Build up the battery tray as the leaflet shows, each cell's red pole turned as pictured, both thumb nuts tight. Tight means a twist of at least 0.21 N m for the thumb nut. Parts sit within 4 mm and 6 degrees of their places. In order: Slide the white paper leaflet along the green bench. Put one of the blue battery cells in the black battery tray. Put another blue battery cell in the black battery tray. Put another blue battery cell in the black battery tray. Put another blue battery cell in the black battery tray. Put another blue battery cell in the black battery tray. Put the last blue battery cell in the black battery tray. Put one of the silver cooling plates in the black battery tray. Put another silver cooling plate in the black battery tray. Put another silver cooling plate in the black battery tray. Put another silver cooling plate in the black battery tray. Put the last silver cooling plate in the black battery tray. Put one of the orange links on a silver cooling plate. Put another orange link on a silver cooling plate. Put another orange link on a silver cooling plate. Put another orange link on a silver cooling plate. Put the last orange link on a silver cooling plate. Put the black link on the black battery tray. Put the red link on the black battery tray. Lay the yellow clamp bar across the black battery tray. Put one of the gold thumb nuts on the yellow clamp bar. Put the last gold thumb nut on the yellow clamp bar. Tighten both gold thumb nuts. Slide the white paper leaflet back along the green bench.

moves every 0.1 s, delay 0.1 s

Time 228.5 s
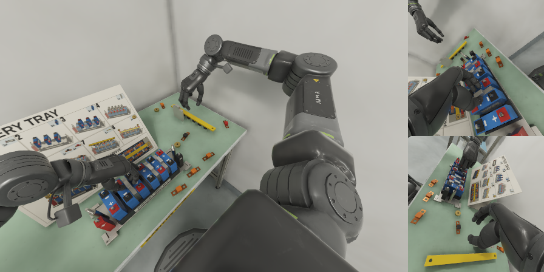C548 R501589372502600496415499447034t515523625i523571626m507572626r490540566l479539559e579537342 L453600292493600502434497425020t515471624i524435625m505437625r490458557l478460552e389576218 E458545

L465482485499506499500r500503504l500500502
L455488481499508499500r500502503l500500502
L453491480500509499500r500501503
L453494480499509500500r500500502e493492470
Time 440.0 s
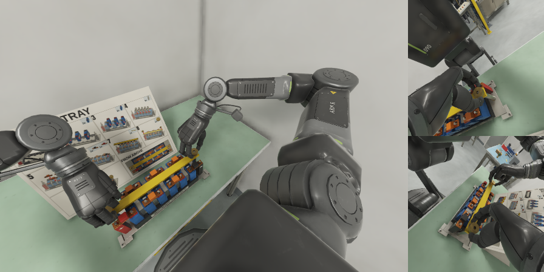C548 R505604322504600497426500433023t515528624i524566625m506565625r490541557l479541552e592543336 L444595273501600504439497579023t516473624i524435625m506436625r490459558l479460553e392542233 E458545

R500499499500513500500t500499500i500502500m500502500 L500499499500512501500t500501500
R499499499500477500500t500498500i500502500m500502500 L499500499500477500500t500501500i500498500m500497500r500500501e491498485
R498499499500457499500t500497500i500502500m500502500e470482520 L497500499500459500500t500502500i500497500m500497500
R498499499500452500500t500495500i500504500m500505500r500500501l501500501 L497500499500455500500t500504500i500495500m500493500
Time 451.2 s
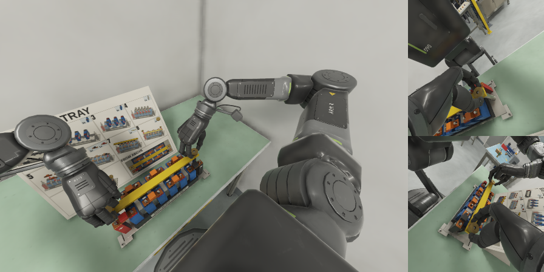C548 R505604322504600497425501434024t515528624i524566626m506566625r490541557l479540552e592544336 L444595273501600504439497579024t516473624i524434626m506435625r490459557l479460552e391548233 E458545

R500499499500498501500t500498500i500501500m500501499 L500500499500499501500t499501500i500498500m500498500
R499499499501464500500t501498500i500502500m500502499 L498500499500466501500t499502500i500498500m500497500e487499478
R498499498500448500500t500497500i500502500m500502500e461485524 L497500499500450500500t499502500i500497500m500496500
R499499498500444500500t500492500i500509499m500509500r500500502l500500502 L498499499500446500500t500508500i500492500m500491500r500500502l500500502
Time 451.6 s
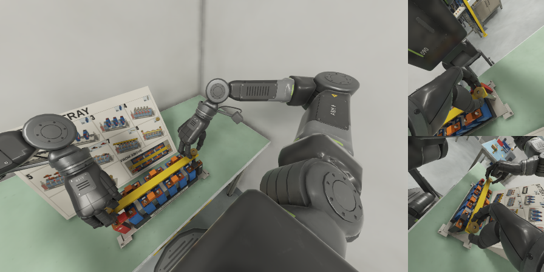C548 R504604322503600498434500425028t515525624i524569626m506568625r490540558l478540553e594545335 L444595273500600504431498572029t515476625i524432626m506433625r490460559l479460553e392547234 E458545

R500499498500443500500t500491500i499509499e450485522 L500499499500445501500i500491500m500491500l501501503e482495454
R501499499500443500500t501505500i499492499m500495500r500500507l500499506 L501499498500446501500t500494500i500505500m500504500r500500507l500500506
R501499499500443499500t501507500i499494500m500495500e447489516 L500499498501445500500t500492500i500506500m500505500
R500499499500444499500t501507500 L499499498501446500500l500500503
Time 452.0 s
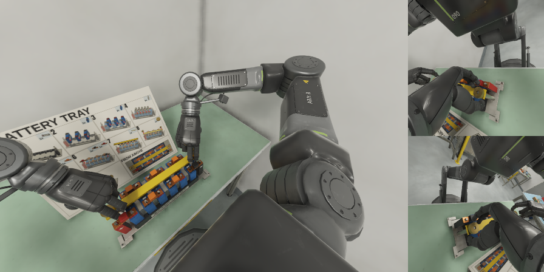C548 R505604325504600500510500400034t515522624i524571626m506571625r490540563l478539557e575540344 L447595271496600502400496503035t515478625i524429626m506428625r490460563l479461558e385545217 E458545

R499499499501448499500t500505500i500495500m500495500e456491507 L499499499501450500500t500494500i500507500m500505500e496481462
R500500499501452500500 L501499499501454500500t500499500e500473471
R501499499500466500500t500499500i500494500m500495500 L502498499502468499500i500501499m500505500
R501499500500484500500t500502499i500497499m500500499 L502498499501485499500t501496499i499503499m500501500
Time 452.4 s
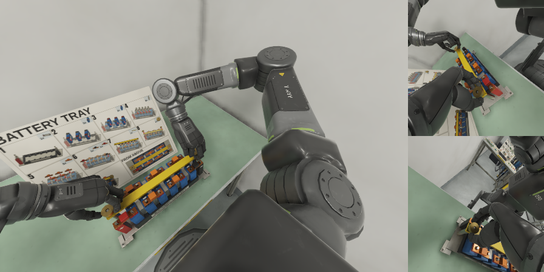C548 R504604327503600503573500432024t515527625i524567626m506566626r490540566l478539559e557537349 L449596272495600500421496439025t515474625i525435626m506433626r490460566l479461560e383539201 E458545

Rt500508498i499497499m500499499r500500499l501500499 Lt501490498i499504499m500502499r500499499l500500499
Rt500513497i499496498m500497498r500500497l501501497 Lt502488497i499505499r500500497l501500497
Ri499495498m500495498 Lm500503498
R500499499500512500500i499493498m500494498r500500497 L500499500501511501500r500500497l501499497e498511503
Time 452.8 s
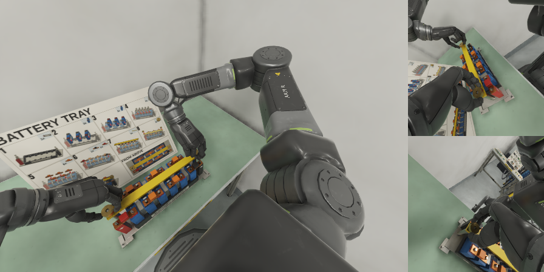C548 R504604327503600503578500437023t515529624i524566626m506567625r490540564l479539557e554536349 L449596272496600500425497433024t514473625i524435626m506434625r490460564l479461558e383537199 E458545

R501499499500531500500r500500497l500500498 L500499500501529501500i499505499r500500497l501500497e497530513
R501499499500546500500l500500498 L500499500500543500500i499506499
R500499500500553500500r500500497l500501498e542507493 L501499499499551500500t500489497i499507498m500504499r500500497l500500498
R500499500500556500500t501511497r500500497l500501498 L501499499500554500500i499508498r500500497l500500498
